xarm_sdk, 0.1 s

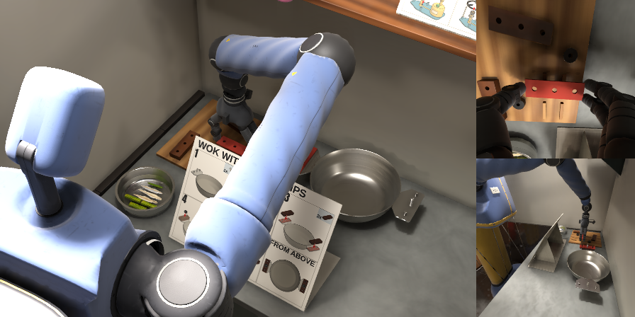R 838 63 61, 0 0 -100, -16 -99 0, 106, tips 0 -67 177, 15 62 178, -15 62 178. Base. Camera -450 -597 1549, 61 31 -73, 44 -90 -1
arm.set_servo_cartesian([838.2, 62.8, 61.0, 180.0, 0.0, -9.1])
arm.set_gripper_position(592)
arm.move_thumb(0.0, -66.8, 176.6)
arm.move_index(15.2, 61.8, 177.7)
arm.move_middle(-15.2, 61.9, 178.0)
base.move(0.0, 0.0, 0.0)

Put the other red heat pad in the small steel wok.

arm.set_servo_cartesian([839.9, 55.1, 74.3, 180.0, 0.1, -13.0])
arm.set_gripper_position(510)
arm.move_thumb(0.0, -61.1, 176.9)
arm.move_index(15.2, 55.7, 177.9)
arm.move_middle(-15.2, 56.6, 178.2)
base.move(0.1, 0.1, 0.0)
